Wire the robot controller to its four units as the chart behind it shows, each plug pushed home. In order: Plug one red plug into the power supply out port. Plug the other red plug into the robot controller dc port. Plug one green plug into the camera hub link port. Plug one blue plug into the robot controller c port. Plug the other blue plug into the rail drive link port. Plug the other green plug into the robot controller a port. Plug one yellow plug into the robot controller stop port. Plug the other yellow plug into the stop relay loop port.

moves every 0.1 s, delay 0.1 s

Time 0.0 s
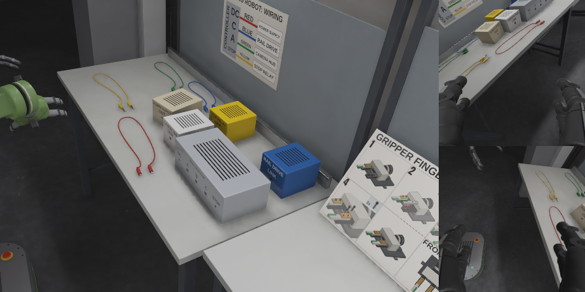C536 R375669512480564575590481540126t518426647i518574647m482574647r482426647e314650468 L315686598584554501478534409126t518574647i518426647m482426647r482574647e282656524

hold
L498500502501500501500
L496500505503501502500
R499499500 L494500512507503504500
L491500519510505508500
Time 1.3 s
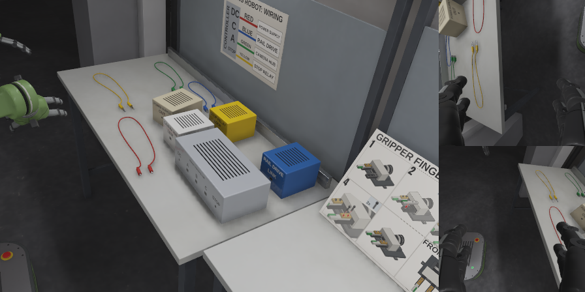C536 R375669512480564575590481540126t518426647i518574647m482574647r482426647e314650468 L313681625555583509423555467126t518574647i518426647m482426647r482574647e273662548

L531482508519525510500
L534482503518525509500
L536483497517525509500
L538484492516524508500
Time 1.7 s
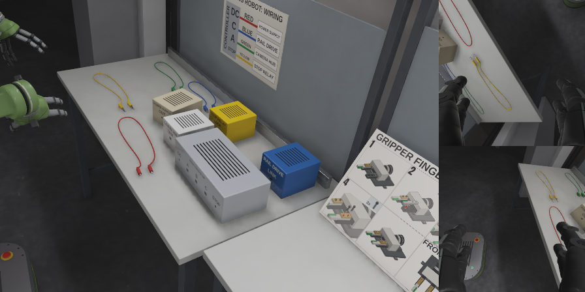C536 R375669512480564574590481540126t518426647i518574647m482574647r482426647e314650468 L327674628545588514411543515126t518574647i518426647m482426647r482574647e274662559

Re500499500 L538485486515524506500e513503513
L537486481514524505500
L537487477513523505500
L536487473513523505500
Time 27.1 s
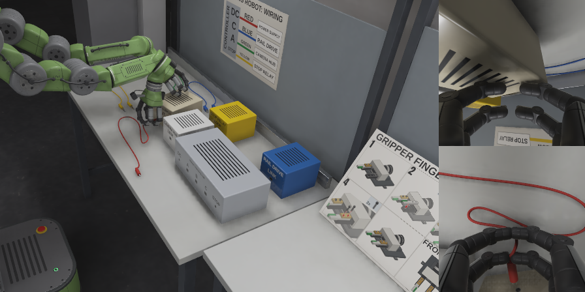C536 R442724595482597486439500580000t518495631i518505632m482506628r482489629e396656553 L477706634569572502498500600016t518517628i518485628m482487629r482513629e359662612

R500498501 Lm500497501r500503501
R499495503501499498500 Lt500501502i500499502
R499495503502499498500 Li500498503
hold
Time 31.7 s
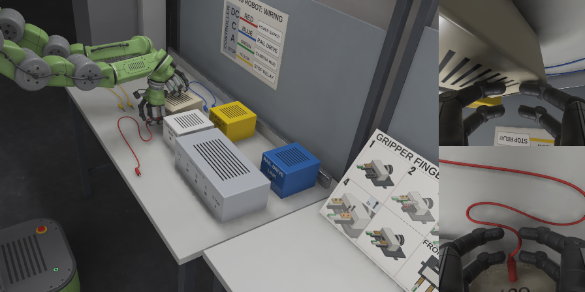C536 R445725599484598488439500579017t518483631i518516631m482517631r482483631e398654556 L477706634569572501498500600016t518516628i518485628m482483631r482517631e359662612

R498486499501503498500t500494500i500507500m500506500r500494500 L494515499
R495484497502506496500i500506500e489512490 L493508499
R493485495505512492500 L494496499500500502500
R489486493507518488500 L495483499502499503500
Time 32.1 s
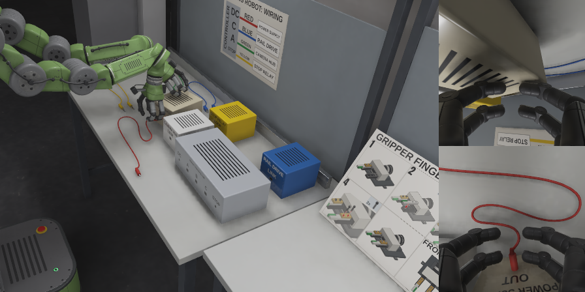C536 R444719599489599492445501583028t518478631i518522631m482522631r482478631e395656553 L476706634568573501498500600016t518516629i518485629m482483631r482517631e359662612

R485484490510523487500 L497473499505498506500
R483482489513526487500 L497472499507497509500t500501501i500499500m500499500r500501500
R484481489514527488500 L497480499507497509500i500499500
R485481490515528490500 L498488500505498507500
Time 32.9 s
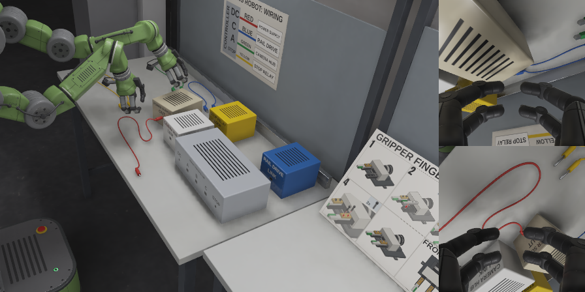C536 R433702592527593525517470594030t518477631i518523631m482523631r482477631e367674528 L475695634556582512495489599020t518518631i518482630m482482631r482518631e365655610

R489481491513522500500e485504487
R491485493510516500500e489504491
R494491495506511500500e493502495
R497494497504506501500e496500497
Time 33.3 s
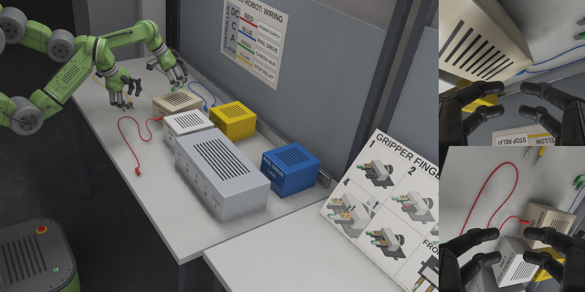C536 R429694588535588532543455578030t518477631i518523631m482523631r482477631e359676521 L475695634556582512495489599020t518518631i518482630m482482631r482518631e365655610

R498497499502503501500
hold
hold
hold
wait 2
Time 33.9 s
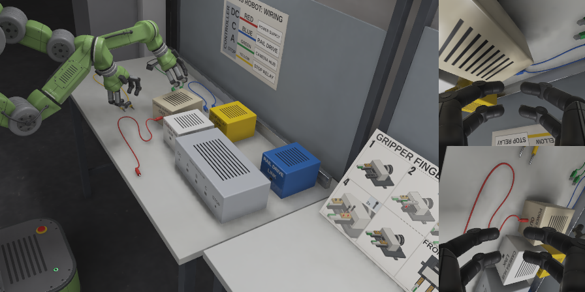C536 R429693588536588532546453575030t518477631i518523631m482523631r482477631e358676520 L475695634556582512495489599020t518518631i518482630m482482631r482518631e365655610

hold
R498499500
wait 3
B502501497
B506504488
R499500500 B512508474
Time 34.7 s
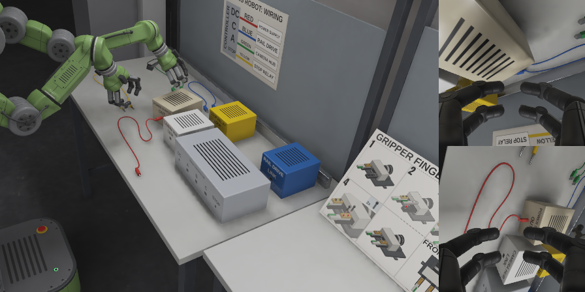C536 R429693587536587532547453575030t518477631i518523631m482523631r482477631e358676520 L476695633556582512495489599020t518518631i518482630m482482631r482518631e365655610

B518511461
B524514450
B529517441
B533519434
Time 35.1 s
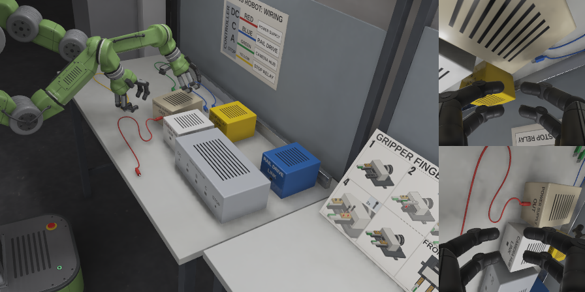C536 R439693580540588527556453568030t518477631i518523631m482523631r482477631e360676522 L491695620557582504508489599020t518518631i518482630m482482631r482518631e377655610

B535519429
B536520427
B535520428
B534519431
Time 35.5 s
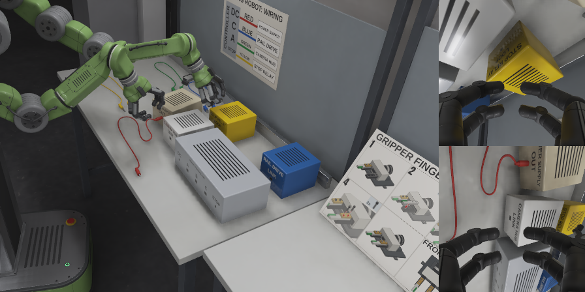C536 R456693563545588517571453552030t518477631i518523631m482523631r482477631e365676526 L516695589556582490532489594020t518518631i518482630m482482631r482518631e405655607

B531517436
B527515444
B522513454
B516510466
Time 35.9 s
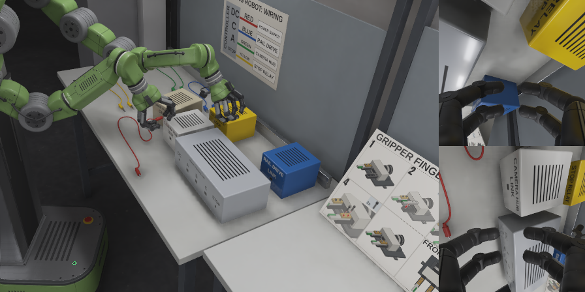C536 R464694550547588509579453540030t518477631i518523631m482523631r482477631e368676528 L527695566554582481547489588020t518518631i518482630m482482631r482518631e418655602

B509506480
B503502492
hold
hold
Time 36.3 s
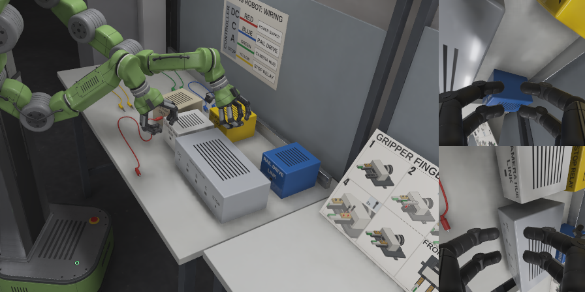C536 R466693545548588507581453536030t518477631i518523631m482523631r482477631e369676528 L530695557553582479551489585020t518518631i518482630m482482631r482518631e425655599

hold
hold
hold
hold
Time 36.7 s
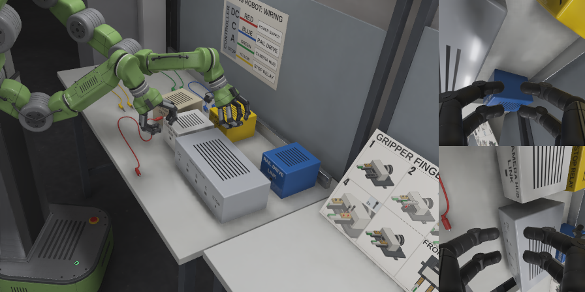C536 R466693545548588507581453536030t518477631i518523631m482523631r482477631e369676528 L530695557553582479551489585020t518518631i518482630m482482631r482518631e425655599

hold
hold
R496502500500500502500
R493506499501500504500
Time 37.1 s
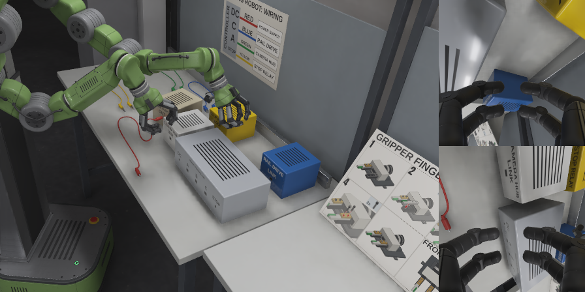C536 R465693545548588507581453536030t518477631i518523631m482523631r482477631e369676528 L529695557553582479551489585020t518518631i518482630m482482631r482518631e425655599

R488512498502499507500
R482518497502499511500
R476525495503499515500
R471530494504498519500
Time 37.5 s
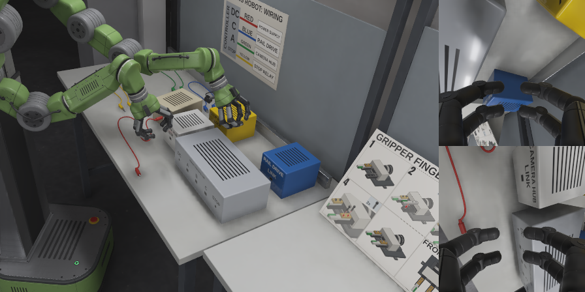C536 R459700544535593510586464536030t518477631i518523631m482523631r482477631e368675528 L530695557553582479551489585020t518518631i518482630m482482631r482518631e425655599

R470531494504498520500
R471531494504498520500
R475527495504499518500
R480520496503499514500
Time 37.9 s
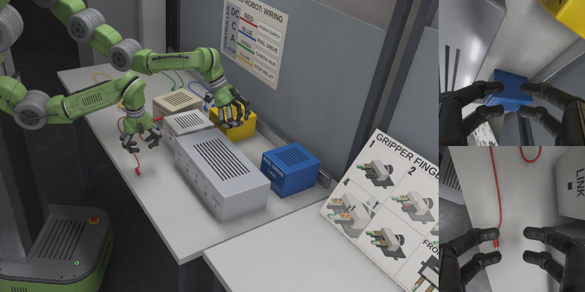C536 R445715541506599516592488537030t518477631i518523631m482523631r482477631e367673526 L529695557553582479551489585020t518518631i518482630m482482631r482518631e425655599

R486513497502499510500
R491508499501499506500
hold
R498501500500500501500
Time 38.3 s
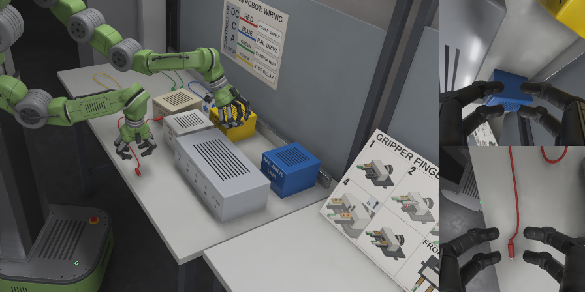C536 R440720540493598519592499538030t518477631i518523631m482523631r482477631e368672526 L530695557553582479551489585020t518518631i518482630m482482631r482518631e425655599

hold
R500499501
R500500501t500504500i500497500m500497500r500503500
R499504501500499500500t500506500i500495500m500495500r500505500
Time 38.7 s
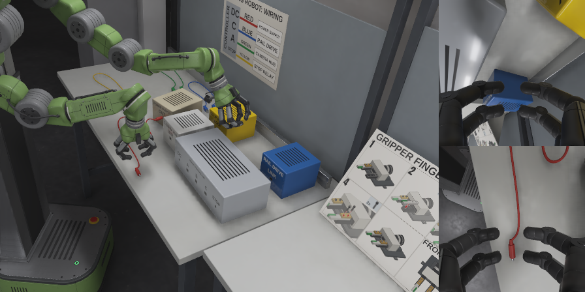C536 R440720540492598519592500538030t518477631i518523631m482523631r482477631e368671526 L530695557553582479551489585020t518518631i518482630m482482631r482518631e425655599

R498509500499498500500i500495500m500495500r500505500
R497516500499496499500t500501499i500497499m500497499r500503499
R497521501500495499500t500504497i500492496m500492496r500508496
R498522501t500498500i500499500m500499500r500501500
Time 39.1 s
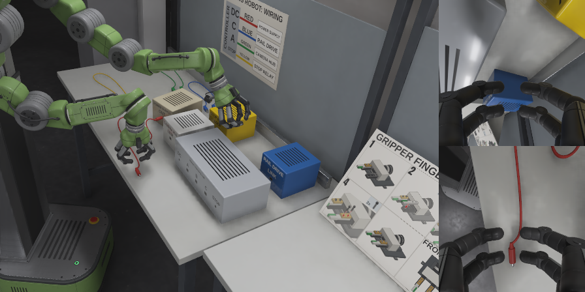C536 R439726539492598518591500542020t518482630i518518630m482518630r482482630e368673526 L530695557553582479551489585020t518518631i518482630m482482631r482518631e425655599

R499519501500499500500t500501499i500495498m500495498r500506498
R499513500t500499502i500502502m500503502r500497502
R498507500r500498501
R499503501t500500501i500503502
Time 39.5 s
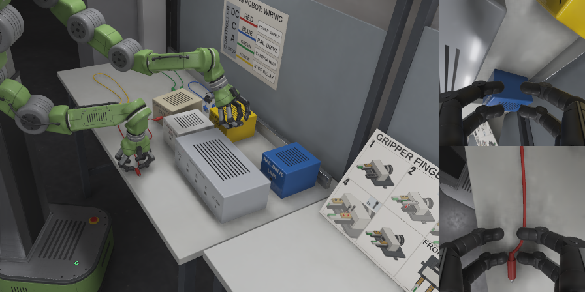C536 R439734539491598518590500544016t518483631i518515630m482516630r482485630e367677526 L530695557553582479551489585020t518518631i518482630m482482631r482518631e425655599

hold
hold
Rt500504500i500497500m500498501r500502501
Rt500506500i500495500m500496501r500504501
Ri500495500
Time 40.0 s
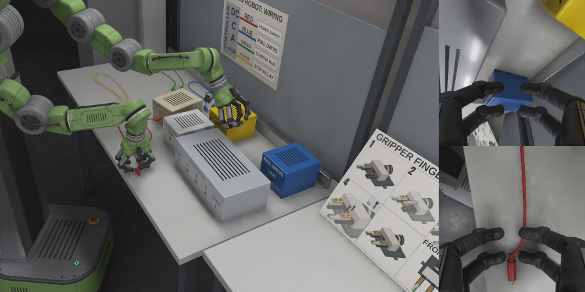C536 R439734540491598518590500544017t518484631i518516631m482516630r482484630e367677526 L529695557553582479551489585020t518518631i518482630m482482631r482518631e425655599

Rt500504500i500495500m500495500r500505500
Rt500503500i500495500m500495500r500505500
R499500500t500503500i500495500m500495500r500505500
Rt500503500i500495500m500495500r500499500
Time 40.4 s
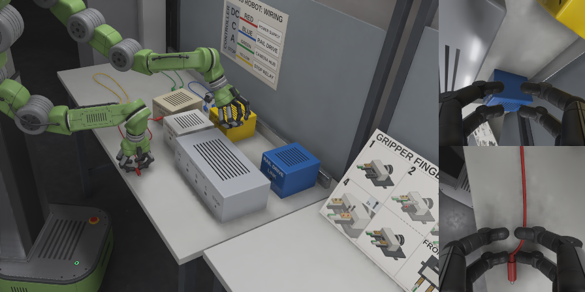C536 R439734540492598518590500544003t518490631i518510631m482511631r482489631e367677526 L530695557553582479551489585020t518518631i518482630m482482631r482518631e425655599

Rt500504500i500495500m500495500r500499500
Rt500504500i500495500m500494500
Rt500504500i500494500m500499500
Rt500505499m500500499
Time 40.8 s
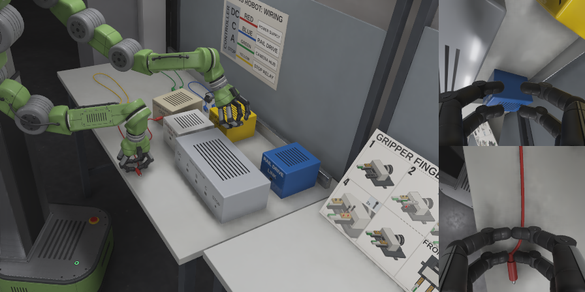C536 R439734540492598518590500544000t518493632i518506632m482508631r482487631e367677526 L530695557553582479551489585020t518518631i518482630m482482631r482518631e425655599

Rt500506498i500494498
Rt500502498i500496497m500498499r500501499
R499499500t500506495i500489492m500491496r500508496
R499496500t500512490i500480485m500482489r500517490
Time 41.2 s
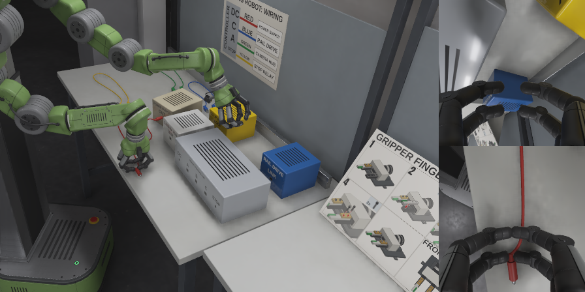C536 R439734540492598518590500544000t518494633i518506633m482509631r482488631e367677526 L529695557553582479551489585020t518518631i518482630m482482631r482518631e425655599

R499491501t500517486i500474478m500476482r500524483
R499481501t500517486i500473478m500476482
R499473501e504493500
R499467501i500474479r500522485
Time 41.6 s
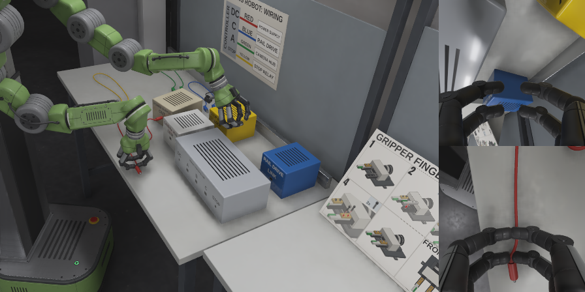C536 R439730540492598518590500544000t518495631i518504631m482507630r482490629e367675526 L530695557553582479551489585020t518518631i518482630m482482631r482518631e425655599

R500465500
R500472500
R499482500
R499490500
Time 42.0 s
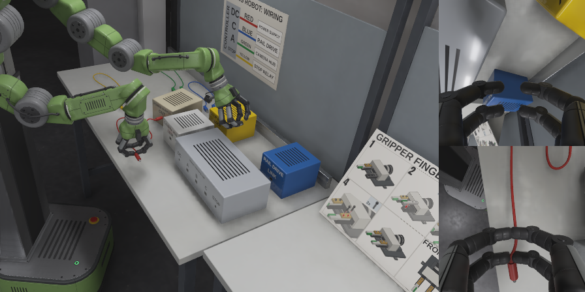C536 R439716540492598518590500544000t518495631i518504631m482507630r482490629e368670526 L530695557553582479551489585020t518518631i518482630m482482631r482518631e425655599

hold
hold
hold
R501500501499497498500
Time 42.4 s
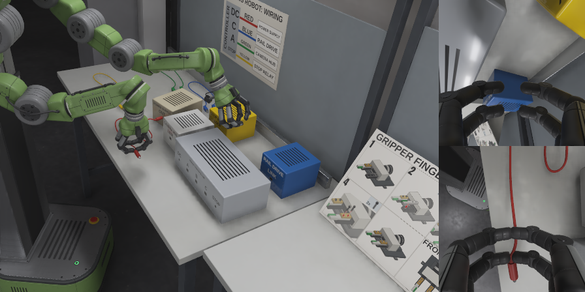C536 R439714539491598518590500544000t518495631i518504631m482507630r482490629e369668526 L530695557553582479551489585020t518518631i518482630m482482631r482518631e425655599

R502500500499494497500 L498499501
R504501499499489494500 L495499500500501500500
R506502499498483491500 L490500499500502501500
R510503498496477489500 L481501497499504502500
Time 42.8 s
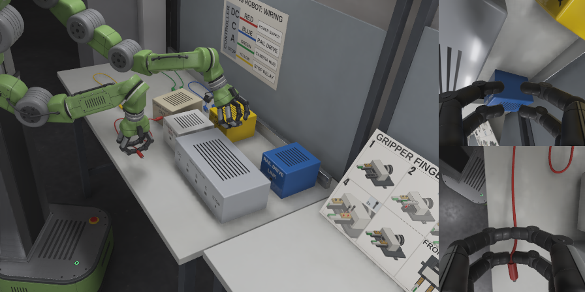C536 R441715539496599516583495555000t518495631i518504631m482507630r482490629e369670526 L528695557553582478552489585020t518518631i518482630m482482631r482518631e424656599

R512504496495472488500 L473500496499507503500
R514504496494468488500 L464502495499509505500
R516504495492466490500 L459502494498511505500
R517504495492465495500 L461503494497511505500
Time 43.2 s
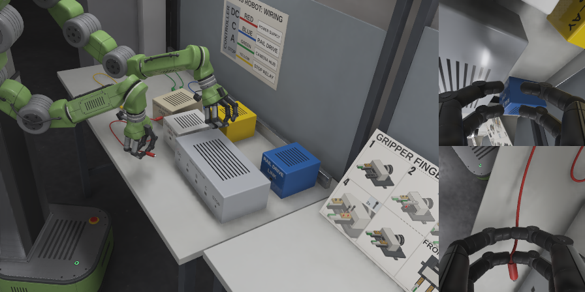C536 R448717537508599509550489586000t518495631i518504631m482507630r482490629e369677526 L515696555546584471561493579020t518518631i518482630m482482631r482518631e419663600

R517503494492465500500e524505502 L468505494497509505500e495507503
R518502494493466504500 L479512496498506504500e490509504
R519501494494467508500 L488519498498504502500e492509504
R518501494495469510500 L495519499499502501500e494507503
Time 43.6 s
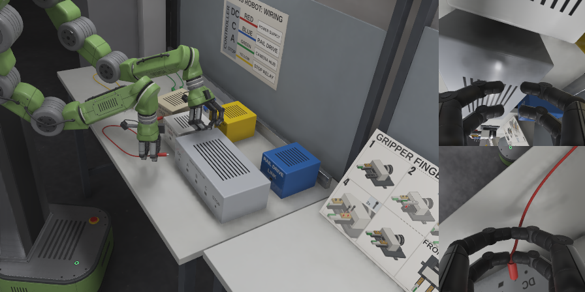C536 R456718534503600501499499600000t518495631i518504631m482507630r482490629e378679527 L503700552538585464570499571020t518518631i518482630m482482631r482518631e412669603

R516501495497473509500e531482502 L498515500e498504501
R510507497499480507500e520485502 L497514500
R506512498499487504500 L496513500
R503513499499493502500 L495517500
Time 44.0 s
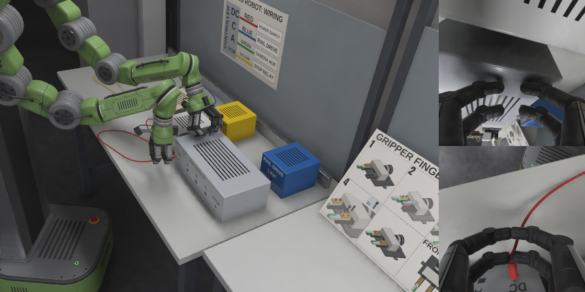C536 R461721532490599496463500593000t518495631i518504631m482507630r482490629e391672528 L503705552538585463571500570019t518518630i518483629m482482631r482518631e410672603

R501511500 L494520500i500499502
L494520500i500498503
R500502500 Lt501500503
Lt500500502i500499502m500503499r500498499
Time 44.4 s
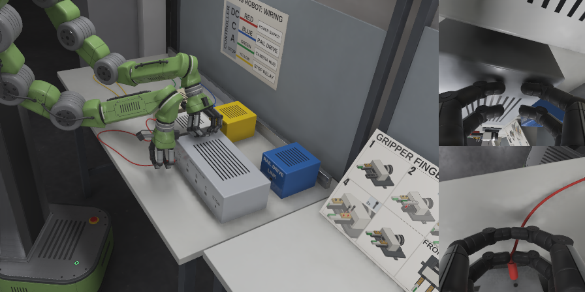C536 R462724532489599495459500591000t518495631i518504631m482507630r482490629e393674529 L503705552538585463571499571018t518518628i518484628m482482631r482518631e410672603

Lt500498501i500502501m500506498r500494498
Li500503500m500506497r500494497
Lt500497501
R501499500 L495519502i500502502m500501500r500499500
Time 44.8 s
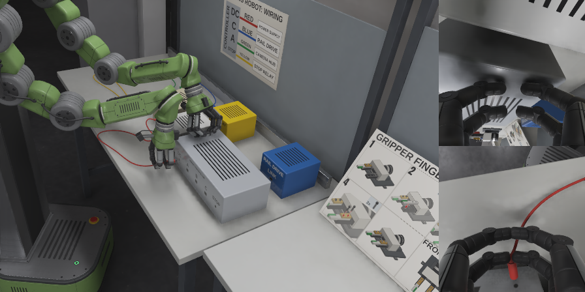C536 R462725532489599495460500591000t518495631i518504631m482507630r482490629e393674529 L503705551538585463571499570017t518518627i518485627m482487628r482513628e410672603

Lt500499502i500500502m500498501r500502501
R501500500 Li500499503m500497501
Lt500500503m500497501r500503501
Li500498504
Lm500498501r500502501
